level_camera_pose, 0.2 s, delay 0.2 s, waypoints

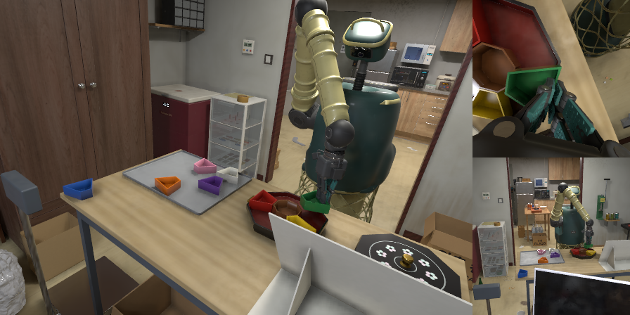R 343 474 800, 0 100 0, 98 0 18, 2. Camera 565, 4 40 91, 100 -9 0
R586618450500600500598500518002

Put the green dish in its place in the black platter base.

R585625450500600500598500519000
